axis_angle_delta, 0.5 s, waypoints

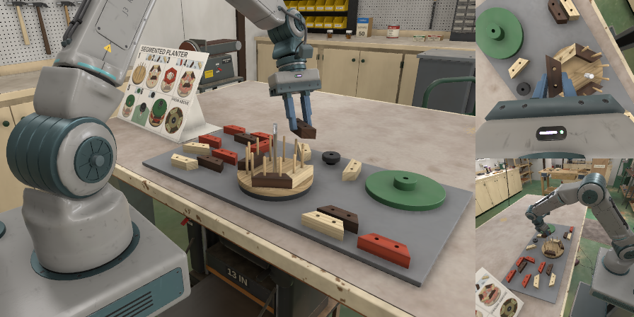R 565 -12 150, -15 -37 -92, -93 36 1, 27. Base. Camera -54 -531 426, 58 70 -41, 76 -65 -4

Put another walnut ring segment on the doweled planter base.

position: 0.0 0.1 -1.0; rotation: 0.30 -0.94 -0.17 0.1; gripper: 1.8
base: 0.0 0.0 0.0
